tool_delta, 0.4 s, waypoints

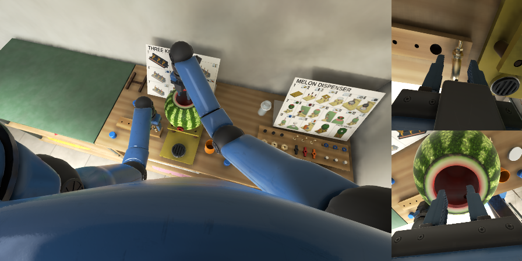R -47 648 463, 0 100 1, 89 0 -46, 36. L -225 878 411, 0 100 0, 97 0 -26, 45. Base. Camera 962, 0 91 41, 100 0 0

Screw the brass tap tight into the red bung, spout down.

L500500500500500500465 B500500500
